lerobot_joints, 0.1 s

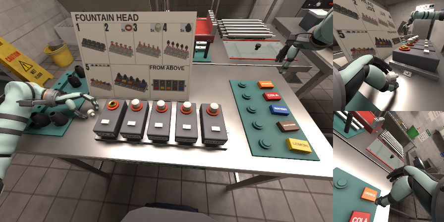R joints 100 78 -75 82 96 -77 70, 678 -370 116, 0 0 -100, 96 -26 0, 59, tips 13 3 105, 18 75 105, 4 75 105. L joints 28 56 9 85 150 -107 17, 485 332 17, -38 -65 -66, -79 60 -14, 32, tips 12 -16 104, 18 -61 105, 3 -61 106. Torso joints 130. Base. Head 5 37. Camera 226 8 404, 59 7 -81, 9 -100 -3
{"right_j1.pos": 99.9, "right_j2.pos": 78.1, "right_j3.pos": -75.4, "right_j4.pos": 82.5, "right_j5.pos": 95.5, "right_j6.pos": -76.6, "right_j7.pos": 69.6, "right_grip.pos": 73, "right_thumb_x.pos": 12.7, "right_thumb_y.pos": 3.3, "right_thumb_z.pos": 104.8, "right_index_x.pos": 18.1, "right_index_y.pos": 75.1, "right_index_z.pos": 105.5, "right_middle_x.pos": 3.8, "right_middle_y.pos": 75.0, "right_middle_z.pos": 105.3, "left_j1.pos": 28.4, "left_j2.pos": 56.4, "left_j3.pos": 9.3, "left_j4.pos": 85.2, "left_j5.pos": 149.7, "left_j6.pos": -107.1, "left_j7.pos": 17.4, "left_grip.pos": 40, "left_thumb_x.pos": 12.4, "left_thumb_y.pos": -16.1, "left_thumb_z.pos": 104.3, "left_index_x.pos": 17.7, "left_index_y.pos": -61.2, "left_index_z.pos": 105.3, "left_middle_x.pos": 3.2, "left_middle_y.pos": -60.8, "left_middle_z.pos": 105.6, "t1.pos": 129.7, "forward.pos": 0.0, "left.pos": 0.0, "turn_left.pos": 0.0, "pan.pos": 5.2, "tilt.pos": 37.1}

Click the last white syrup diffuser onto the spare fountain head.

{"right_j1.pos": 99.9, "right_j2.pos": 78.1, "right_j3.pos": -75.4, "right_j4.pos": 82.5, "right_j5.pos": 95.5, "right_j6.pos": -76.7, "right_j7.pos": 69.7, "right_grip.pos": 74, "right_thumb_x.pos": 12.8, "right_thumb_y.pos": 3.0, "right_thumb_z.pos": 104.7, "right_index_x.pos": 18.0, "right_index_y.pos": 75.3, "right_index_z.pos": 105.5, "right_middle_x.pos": 3.8, "right_middle_y.pos": 74.9, "right_middle_z.pos": 105.3, "left_j1.pos": 28.5, "left_j2.pos": 56.5, "left_j3.pos": 9.3, "left_j4.pos": 85.1, "left_j5.pos": 149.8, "left_j6.pos": -107.1, "left_j7.pos": 17.5, "left_grip.pos": 30, "left_thumb_x.pos": 12.4, "left_thumb_y.pos": -20.0, "left_thumb_z.pos": 104.3, "left_index_x.pos": 17.7, "left_index_y.pos": -56.4, "left_index_z.pos": 105.3, "left_middle_x.pos": 3.2, "left_middle_y.pos": -55.0, "left_middle_z.pos": 105.6, "t1.pos": 129.5, "forward.pos": 0.1, "left.pos": -0.2, "turn_left.pos": 0.0, "pan.pos": 5.1, "tilt.pos": 37.1}
